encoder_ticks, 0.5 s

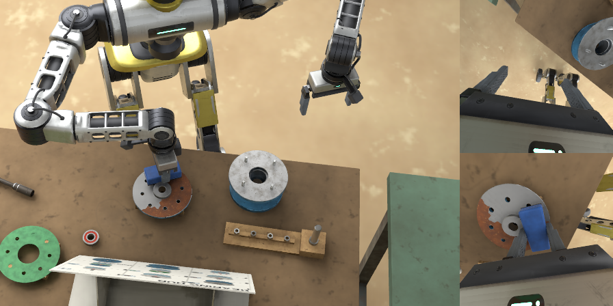R joints 90 33 -89 111 -90 91 -14, 389 -93 853, 0 0 -100, -100 -3 0, 39. L joints -22 126 31 106 123 -85 30, 390 327 999, 0 0 -100, 0 -100 0, 110. Torso joints 303. Base. Camera 1332 -286 2466, -50 20 -84, 28 96 6
3068,2429,1040,3316,1024,3087,1894,39,1802,3479,2397,3249,3446,1077,2394,110,303,0,0,2048

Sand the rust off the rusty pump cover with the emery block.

3061,2464,1041,3328,1023,3084,1958,29,1800,3479,2397,3247,3446,1076,2393,110,303,0,0,2048
